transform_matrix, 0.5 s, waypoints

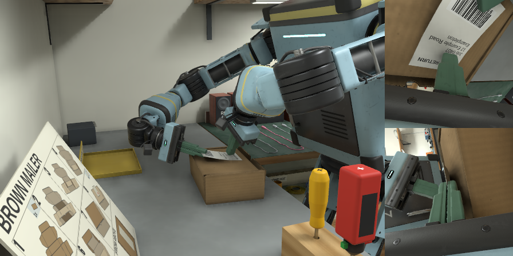R 386 -105 917, -71 66 -22, 25 -5 -97, 0. L 301 -92 916, 5 -50 -87, 9 -86 50, 0. Base. Camera 753 798 1230, -34 -91 -24, -93 36 -3
right matrix: 0.653 0.254 -0.714 0.386 0.746 -0.053 0.664 -0.105 0.131 -0.966 -0.224 0.917; gripper: 0.000
left matrix: 0.994 0.091 0.054 0.301 0.106 -0.861 -0.497 -0.092 0.002 0.500 -0.866 0.916; gripper: 0.000
base: 0.000 0.000 0.000

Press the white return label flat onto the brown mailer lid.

right matrix: 0.654 0.251 -0.714 0.386 0.745 -0.053 0.664 -0.106 0.129 -0.967 -0.222 0.916
left matrix: 0.994 0.091 0.055 0.300 0.106 -0.861 -0.497 -0.092 0.002 0.500 -0.866 0.910
